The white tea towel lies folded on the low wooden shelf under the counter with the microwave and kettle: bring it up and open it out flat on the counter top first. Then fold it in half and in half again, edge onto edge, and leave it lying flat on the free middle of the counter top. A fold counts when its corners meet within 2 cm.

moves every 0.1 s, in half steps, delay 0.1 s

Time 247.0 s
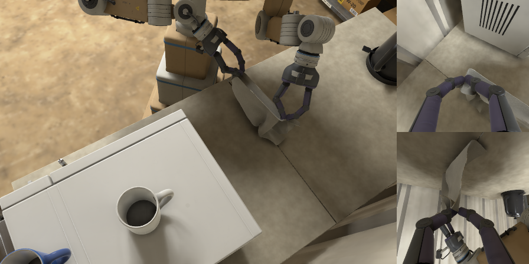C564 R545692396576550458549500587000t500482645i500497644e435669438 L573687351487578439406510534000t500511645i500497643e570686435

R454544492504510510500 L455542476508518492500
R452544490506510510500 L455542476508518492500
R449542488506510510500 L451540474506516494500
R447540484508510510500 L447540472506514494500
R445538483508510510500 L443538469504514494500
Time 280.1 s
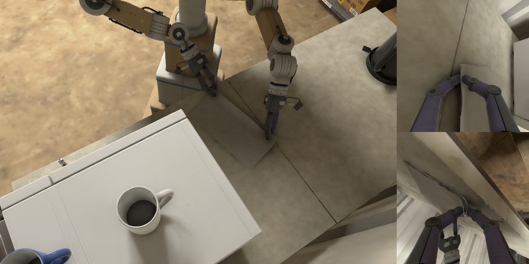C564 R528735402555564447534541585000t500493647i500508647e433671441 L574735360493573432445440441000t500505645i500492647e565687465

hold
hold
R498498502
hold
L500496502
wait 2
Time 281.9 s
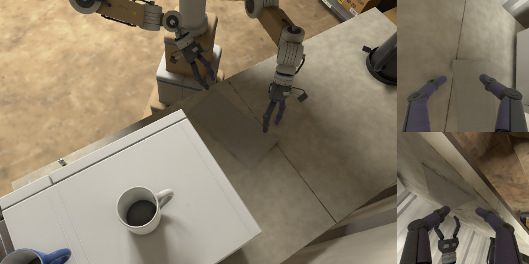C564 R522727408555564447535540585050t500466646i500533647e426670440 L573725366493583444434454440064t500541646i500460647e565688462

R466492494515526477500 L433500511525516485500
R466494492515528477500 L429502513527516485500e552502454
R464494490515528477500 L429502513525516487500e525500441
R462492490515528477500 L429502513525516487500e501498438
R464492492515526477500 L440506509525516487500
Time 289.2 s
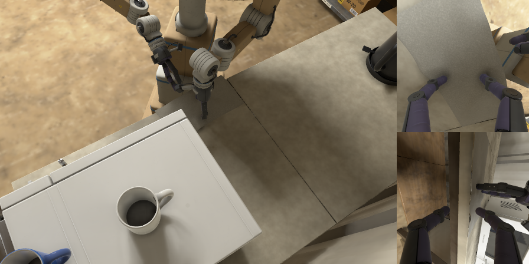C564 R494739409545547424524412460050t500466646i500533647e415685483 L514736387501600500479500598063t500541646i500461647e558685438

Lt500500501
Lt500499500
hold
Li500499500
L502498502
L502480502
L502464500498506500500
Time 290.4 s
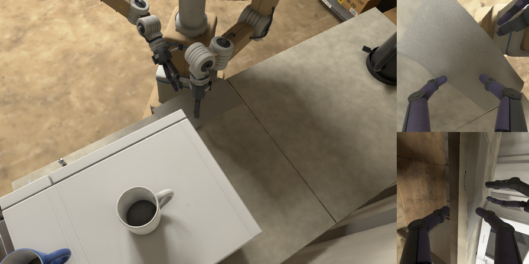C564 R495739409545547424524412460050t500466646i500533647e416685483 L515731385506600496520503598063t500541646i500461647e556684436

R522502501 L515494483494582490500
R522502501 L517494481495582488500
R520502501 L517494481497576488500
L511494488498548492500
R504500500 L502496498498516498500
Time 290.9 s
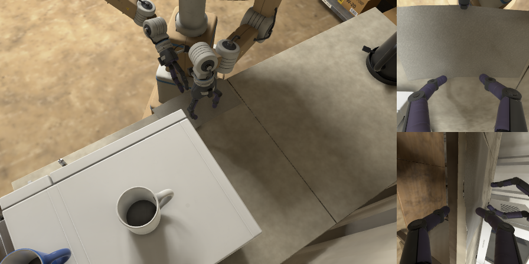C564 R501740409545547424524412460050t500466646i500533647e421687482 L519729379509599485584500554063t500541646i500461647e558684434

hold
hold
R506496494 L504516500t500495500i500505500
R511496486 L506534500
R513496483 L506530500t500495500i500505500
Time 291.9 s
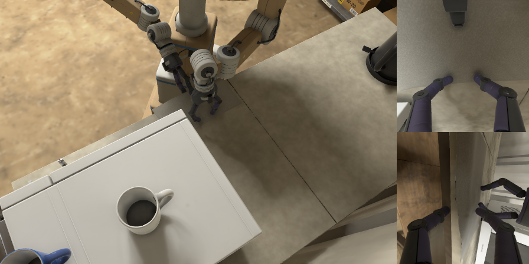C564 R504740403545547424524412460050t500466646i500533647e425687479 L520736378509598484585501552040t500530645i500473645e562684432

R502498502 Li500494502
Lt500503500i500494501
Li500493501
Lt500501500
Li500494501
Lt500499500i500494501
Rt500504500i500496500
R500496502t500506500i500494500
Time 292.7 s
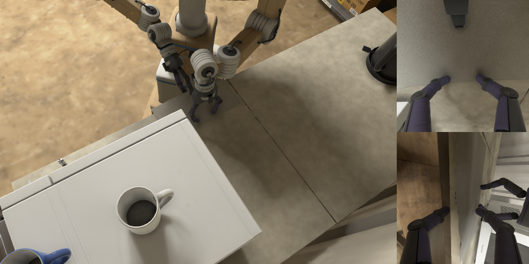C564 R505740403545547424524412460050t500466646i500533647e426687478 L520736378509598484585501552049t500533646i500468646e562684432

R500494502t500506500 L500502504
R500494502t500506500i500494500
R500494502t500506500i500494500 Li500496502
R500494502t500506500i500494500
R500494502t500506500i500494500
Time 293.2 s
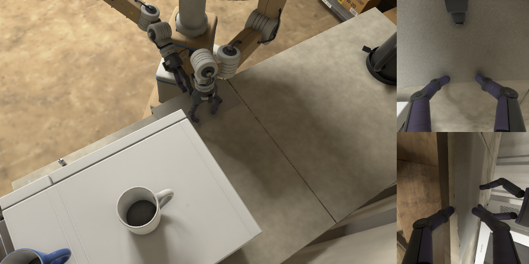C564 R505739403545547424525412460032t500476646i500524647e425687478 L520736378508598484585501552049t500533646i500467646e562684432

R500494502t500506500i500494500
R500494500t500506500i500494500
Rt500506500i500494500
R500496502t500506500i500494500
Rt500506500i500494500
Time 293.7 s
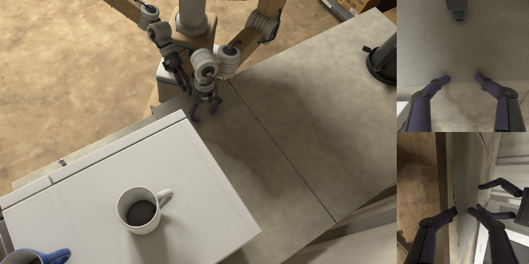C564 R505738403545547424525412460014t500486646i500516647e425687478 L520736378508598484585501552049t500533646i500467647e562684432

Rt500506500i500494500
Rt500506499i500494499
Rt500506499i500494499
Rt500506500i500494500
Ri500493499
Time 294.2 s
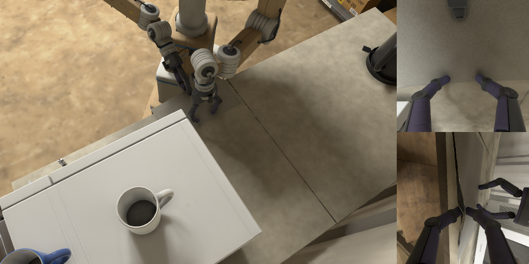C564 R505738403545547424525412460001t500493647i500510648e425687478 L520736378508598484585501552049t500533646i500467647e562684432

Rt500505498i500492497
Rt500516492i500477489
Rt500524486i500465479 Li500496501
Rt500528483i500460474
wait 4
R500494502 Lt500495500i500504500
R500490502 L502502502i500505500
R500490502 Lt500495500
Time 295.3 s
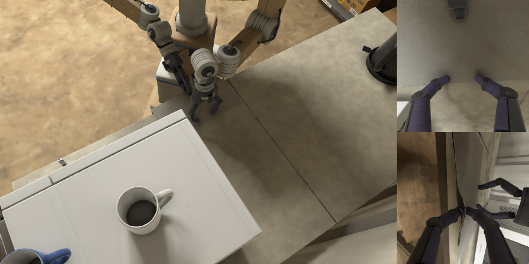C564 R505738403545547424525412460000t500494647i500510648e425687478 L520736378508598484585501552047t500532646i500468647e562684432

R500490500 Lt500495500i500505500
R502488500 Lt500495500i500505500
R502488502 Lt500495500i500505500
R502488502 Lt500495500i500505500
R500490502 Lt500495500i500505500
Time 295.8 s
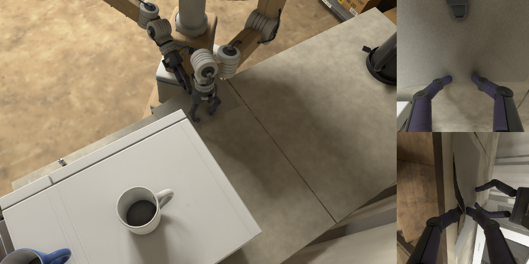C564 R505735403545547424524412460000t500494647i500510648e424687479 L520736378508598484585501552036t500524646i500472646e562684432

R500488502 Lt500495500i500505500
R500488502 Lt500495500i500500501
R502488500 Lt500495500i500499500
R502490500 Lt500495500
R502492502 Lt500494500
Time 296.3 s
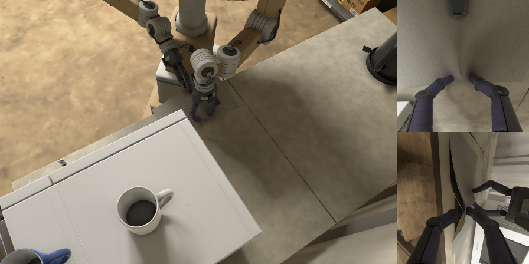C564 R504733403545547424525412460000t500494647i500510648e423687479 L520736378509598484585501552027t500518646i500475646e562684432

R500496502 Lt500494500
Lt500494500
Lt500494500
Lt500494499
Lt500494499
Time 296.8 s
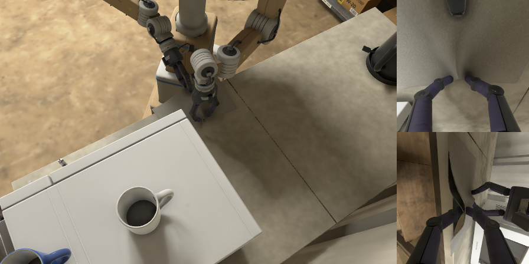C564 R505732403545547424524412460000t500494647i500510648e423687479 L520736378509598484585500552020t500511646i500474646e562684432

Lt500495500
Lt500496500
Lt500496500
Lt500495498i500508499
Lt500487492i500522493
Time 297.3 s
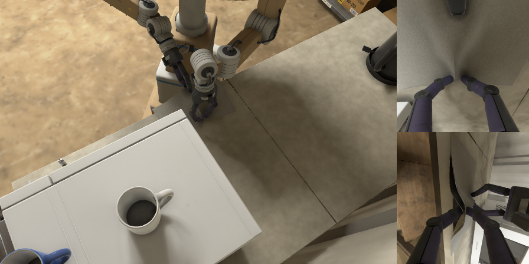C564 R505732403545547424525412460000t500494647i500510648e423687479 L520736378509598484585501552013t500503646i500474646e562684432

Lt500480487i500534486
Lt500481488i500531485
Li500529486
hold
hold
R500492502 L500486502
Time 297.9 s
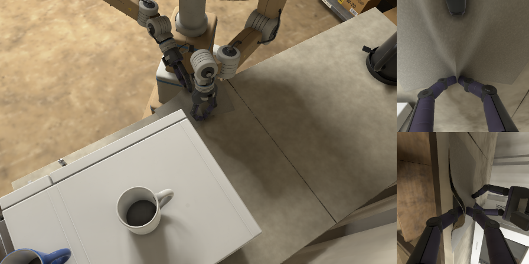C564 R505732403545547424524412460000t500494647i500510648e423687479 L520737378509598484585501552000t500497643i500482644e562684432

R500482502e490496492 L500472502
R500462500500498500500 L500454502496500508500
R502446500500496500500 L504442500491500514500
R502456500 L506454502493500512500
L504480502
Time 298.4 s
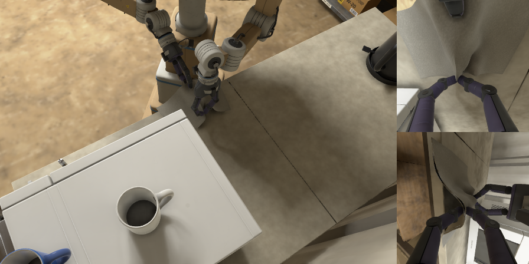C564 R505724402547547425525412460000t500494647i500510648e421686477 L520727378502598481585508552000t500497643i500482644e560685436

R502494500
L500498500
hold
hold
hold
R500474492498496498500 L508474494494496506500
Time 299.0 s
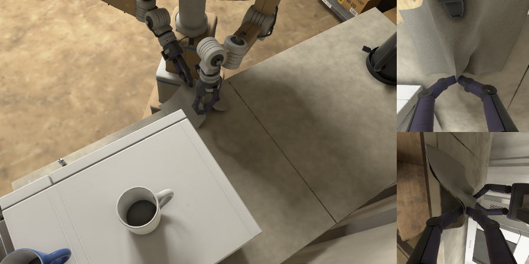C564 R505723402547547425525412460000t500494647i500510648e420686477 L520726378502598481585509552000t500497643i500482644e560685438

R501450482498494498500 L515452485487492511500
R501440476498492498500 L519442483485488513500e487500517
R501438474498492498500 L519442481485488513500e485500513
R504442464498492498500 L519446473487488513500e490498500
R504446452498492500500 L520450463487486511500e497498488
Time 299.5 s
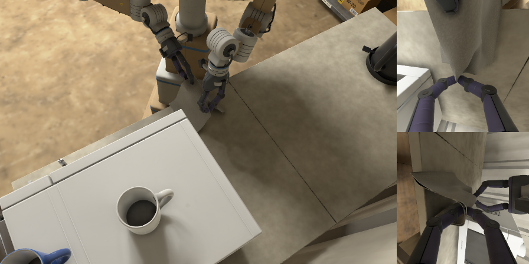C564 R505712397551545427526411463000t500494647i500510648e416684471 L523715374494596471580522556000t500497643i500482644e558686441

R505450444498490500500 L520452459486484509500e499496480
R505454444498490498500 L520456459486484509500e501494478
R505468442496488498500 L518470455490486506500e509494468
R507484440496488500500 L516486451494488502500
R505492436496488502500 L516492447494488498500
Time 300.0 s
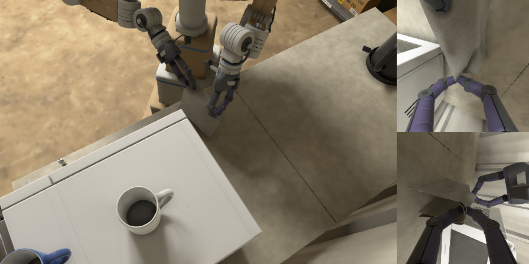C564 R506701383558543431528410467000t500494647i500510648e414678457 L528704362490591460569535563000t500497643i500482644e557685436

R505494438496488502500 L516494449494488498500
R504496464 L509496470496492500500
R500496490 L504496492
hold
R498496504
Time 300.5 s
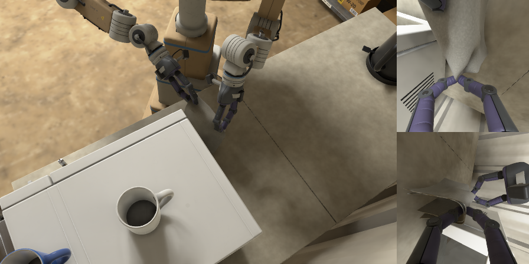C564 R508700370562542434531409471000t500494647i500510648e415673448 L531704352494590457564536567000t500497643i500482644e561683428

hold
hold
hold
R500496500
hold
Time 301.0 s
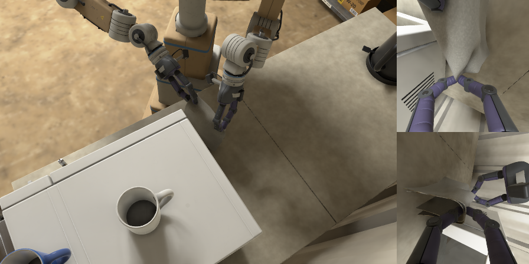C564 R507700370562542434531409471000t500494647i500510648e415673448 L531703352494590457564536567000t500497643i500482644e562683428

hold
hold
hold
hold
hold
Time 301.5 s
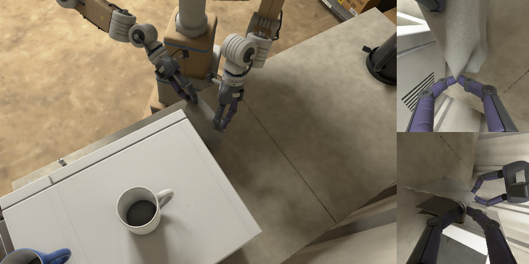C564 R507700370562542434531409471000t500494647i500510648e415673448 L531703352494590457564536567000t500497643i500482644e562683428

hold
hold
hold
hold
hold
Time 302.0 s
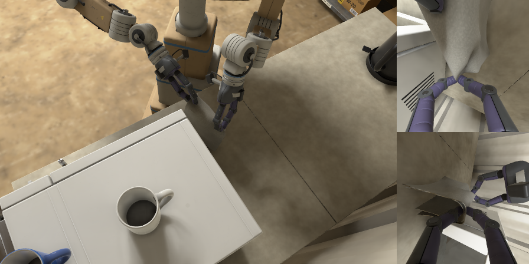C564 R507700370562542434531409471000t500494647i500510648e415673448 L531703352494590457564536567000t500497643i500482644e562683428

hold
hold
hold
hold
hold
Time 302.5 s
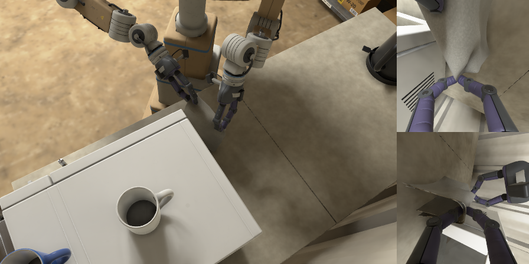C564 R507700370562542434531409471000t500494647i500510648e415673448 L531703352494590457564536567000t500497643i500482644e562683428

hold
hold
hold
hold
hold
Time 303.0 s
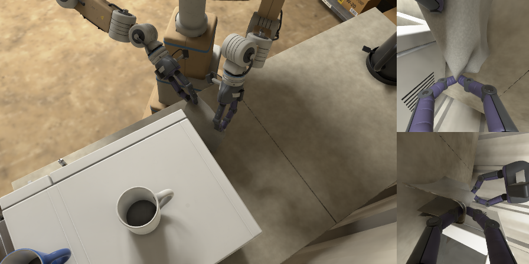C564 R507700370562542434531409471000t500494647i500510648e415673448 L531703352494590457564536567000t500497643i500482644e562683428

hold
hold
hold
hold
hold
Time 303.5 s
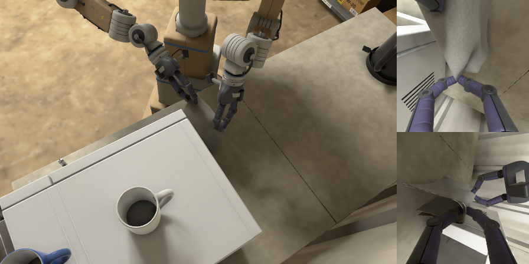C564 R507700370562542434531409471000t500494647i500510648e415673448 L531703352494590457564536567000t500497643i500482644e562683428

hold
hold
hold
hold
hold
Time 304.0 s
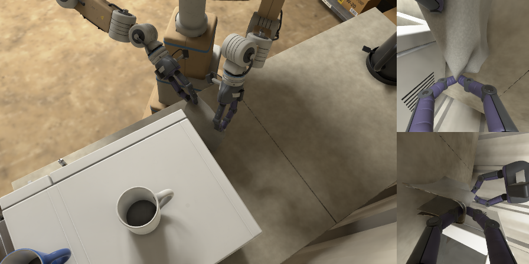C564 R507700370562542434531409471000t500494647i500510648e415673448 L531703352494590457564536567000t500497643i500482644e562683428

hold
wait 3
R500502502490494510500 L502498500496498500500
R500504502481486519500 L504502498492498498500
R498506502477484523500e491484484 L506502498492498498500
R498506502477484523500 L506502498492496498500
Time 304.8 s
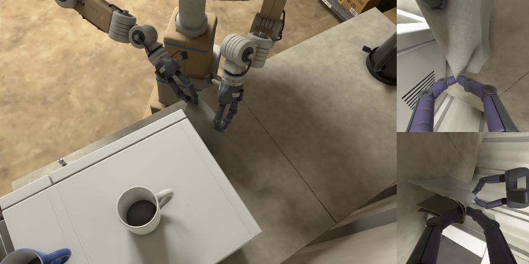C564 R507701370563542434540410482000t500494647i500510648e415672447 L532704351496588454564538567000t500497643i500482644e564683428

R498506502479484523500 L506502498492496498500
R498504504481484521500 L506502498492498498500
R498502504487490513500
hold
hold
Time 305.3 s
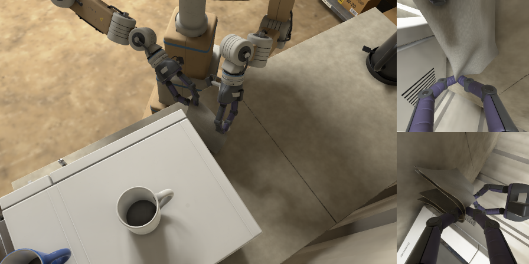C564 R507702370563542435556417501000t500494647i500510648e413669444 L532705350498586449564541566000t500497643i500482644e571683426

hold
hold
hold
hold
hold
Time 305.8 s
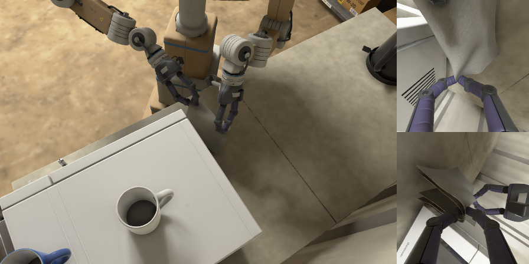C564 R507702370563542435556417501000t500494647i500510648e413669444 L532705350498586449564541565000t500497643i500482644e571683427

hold
hold
hold
hold
hold
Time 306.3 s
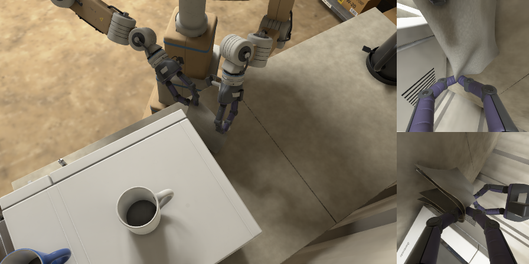C564 R507702370563542435556417501000t500494647i500510648e413669444 L532705350498586449564541566000t500497643i500482644e571683427

hold
hold
hold
hold
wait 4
R534494534510506490500 L537496530502500502500
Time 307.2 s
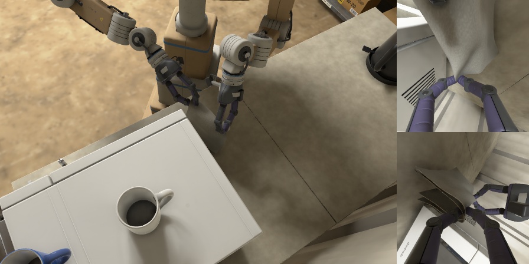C564 R507702370563542435556417501000t500494647i500510648e413669444 L532705350498586449564541566000t500497643i500482644e571683427

R571492563521510481500 L571496561506502502500
R590490578525512477500 L588494578508502500500
R589490576525510475500 L586494578508502498500
R567494559523508477500 L567498561508500496500
R548498546521506479500e533516518 L550502548508498492500
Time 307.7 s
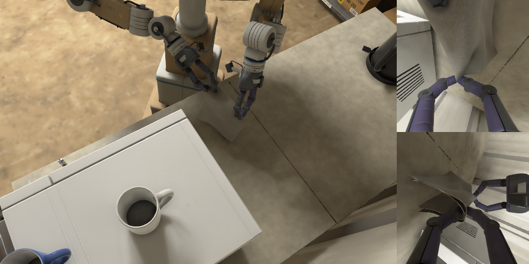C564 R522701381565542437544412486000t500494647i500510648e424676449 L546704362496588452564539566000t500497643i500482644e565688446

R536500540519504481500 L538500540508498490500
R536500542519502483500 L538500542508500490500
R536500544517500483500 L536500544508500492500e491500522
R532500542517502483500 L534498542508500492500e493500518
R521500527511502488500 L521498527e500500508
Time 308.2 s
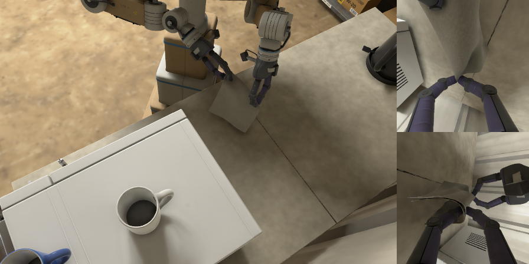C564 R536702394570541442526409466000t500494647i500510648e432681455 L560705375501591459566530569000t500497643i500482644e562688455

Le502498498
L500498502502498498500
hold
hold
hold
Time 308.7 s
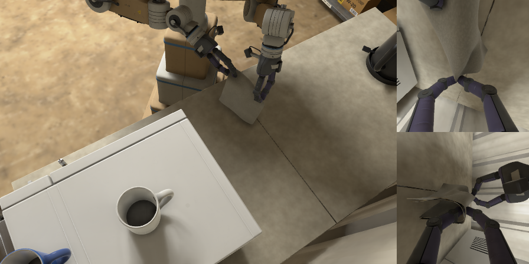C564 R538702397572541444521410462000t500494647i500510648e434682457 L563705379504592462567526570000t500497643i500482644e562688456

hold
R498498504
R498498506
hold
hold
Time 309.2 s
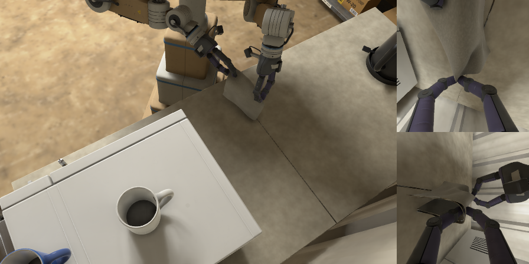C564 R538702398572540444521410462000t500494647i500510648e434682457 L563705379504592462567526570000t500497643i500482644e562688456

hold
hold
hold
hold
hold
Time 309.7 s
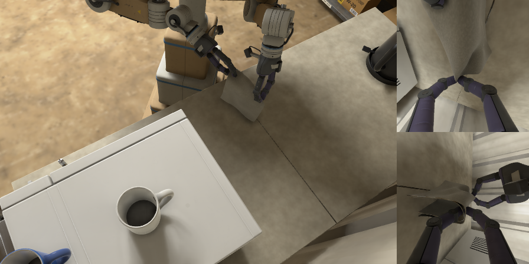C564 R538702398572541444521410462000t500494647i500510648e434682457 L563705379504592462567526570000t500497643i500482644e562688456

hold
hold
hold
hold
hold
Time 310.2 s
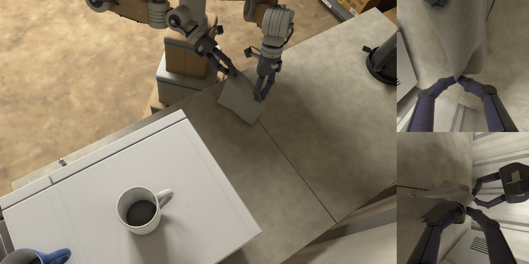C564 R538702398572541444521410462000t500494647i500510648e434682457 L563705379504592462567526570000t500497643i500482644e562688456

hold
hold
hold
hold
hold
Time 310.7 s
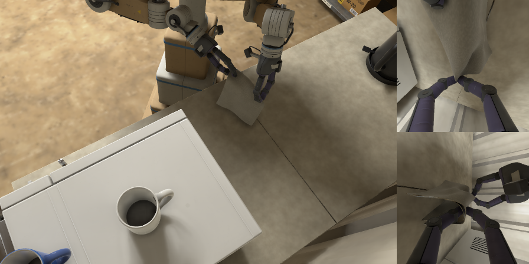C564 R538702398572541444521410462000t500494647i500510648e434682457 L563705379504592462567526570000t500497643i500482644e562688456

hold
hold
hold
hold
hold
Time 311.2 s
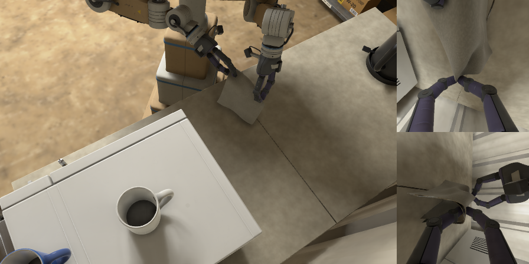C564 R538702398572541444521410462000t500494647i500510648e434682457 L563705379504592462567526570000t500497643i500482644e562688456

hold
hold
hold
hold
hold
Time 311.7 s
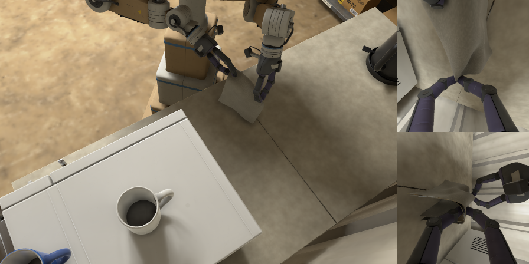C564 R538702398572541444521410462000t500494647i500510648e434682457 L563705379504592462567526570000t500497643i500482644e562688456

hold
hold
hold
hold
hold
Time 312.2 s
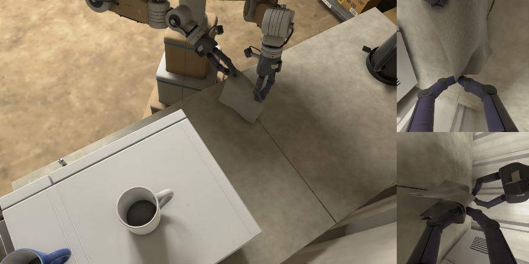C564 R538702398572541444521410462000t500494647i500510648e434682457 L563705379504592462567526570000t500497643i500482644e562688456

hold
hold
hold
hold
hold
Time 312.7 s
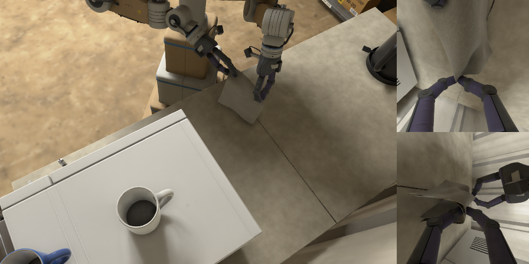C564 R538702398572541444521410462000t500494647i500510648e434682457 L563705379504592462567526570000t500497643i500482644e562688456

hold
hold
hold
hold
hold
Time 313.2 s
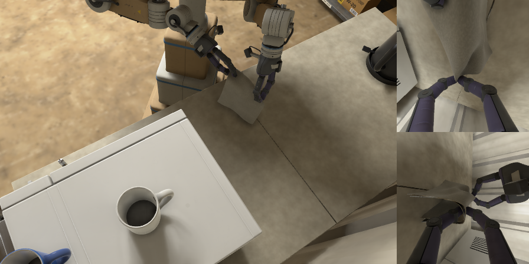C564 R538702398572541444521410462000t500494647i500510648e434682457 L563705379504592462567526570000t500497643i500482644e562688456

hold
hold
R494504498508504494500 L494504496502500498500
R488512493515508489500 L488512489504500494500
R486516491517508487500 L487516487506500492500
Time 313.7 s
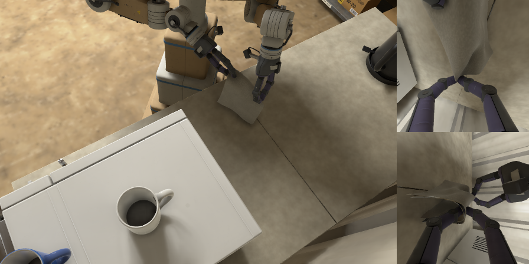C564 R538703397572541444518411458000t500494647i500510648e434682457 L562706378505593463567525570000t500497643i500482644e563688455

R485516487517510487500 L485516487506500494500
R477512479519512485500 L477512479506500494500
R467508472519514485500 L467510468506500494500
R464506466519516485500 L462508462506500494500
R462508464521518483500 L462510462508500494500
